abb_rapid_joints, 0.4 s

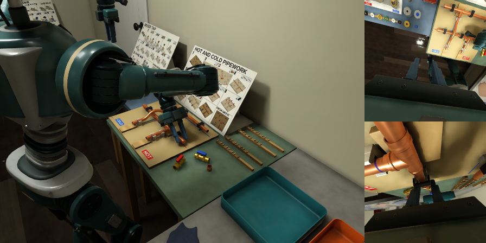R joints 75 27 -113 90 77 -102 3, 375 -240 38, -26 -60 -75, 92 -39 0, 27. L joints 130 34 -117 99 -58 84 32, 444 151 363, 0 0 -100, -40 -92 0, 30. Torso joints 470. Base. Camera -302 -658 683, 70 43 -58, 53 -85 1
T_ROB_R: MoveAbsJ [75.4,26.8,-113.4,90.4,77.3,-101.9,3.0], vmax, fine, tool0;
T_ROB_R: g_MoveTo 26.6;
T_ROB_L: MoveAbsJ [130.4,34.0,-116.7,99.0,-58.1,84.1,31.8], vmax, fine, tool0;
T_ROB_L: g_MoveTo 30.3;
Set_torso [470.0];
Set_base [0.0,0.0,0.0];

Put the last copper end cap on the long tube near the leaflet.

T_ROB_R: MoveAbsJ [75.6,27.2,-113.2,91.2,77.4,-102.2,3.6], vmax, fine, tool0;
Set_base [0.0,-0.1,0.0];
